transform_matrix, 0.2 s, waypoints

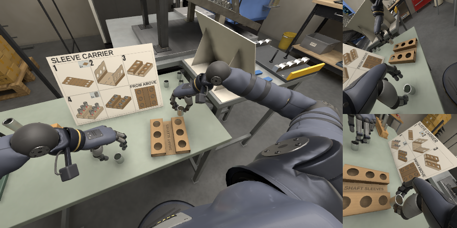R 443 -262 95, 0 -1 -100, 81 59 0, 22, tips 15 29 124, 24 66 125, 6 66 125, -10 42 56, -22 42 51. L 392 42 79, -1 0 -100, -26 97 0, 48, tips 15 -16 124, 24 -78 125, 6 -79 126, -10 -40 66, -22 -39 60. Base. Camera 117 -37 535, 56 -30 -77, -48 -88 0
right matrix: -0.590 0.807 0.005 0.443 0.807 0.590 -0.005 -0.262 -0.007 0.001 -1.000 0.095; gripper: 0.022; thumb: 0.015 0.029 0.124; index: 0.024 0.066 0.125; middle: 0.006 0.066 0.125; ring: -0.010 0.042 0.056; little: -0.022 0.042 0.051
left matrix: -0.966 -0.260 -0.006 0.392 -0.260 0.966 0.001 0.042 0.005 0.002 -1.000 0.079; gripper: 0.048; thumb: 0.015 -0.016 0.124; index: 0.024 -0.078 0.125; middle: 0.006 -0.079 0.126; ring: -0.010 -0.040 0.066; little: -0.022 -0.039 0.060
base: 0.000 0.000 0.000

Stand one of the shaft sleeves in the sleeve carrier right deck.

right matrix: -0.690 0.723 -0.003 0.430 0.723 0.690 -0.001 -0.244 0.001 -0.003 -1.000 0.087; gripper: 0.008; thumb: 0.016 0.043 0.120; index: 0.023 0.059 0.123; middle: 0.006 0.059 0.123; ring: -0.010 0.041 0.057; little: -0.021 0.041 0.051
left matrix: -0.964 -0.265 -0.003 0.392 -0.265 0.964 -0.003 0.043 0.003 -0.002 -1.000 0.078; little: -0.021 -0.039 0.060
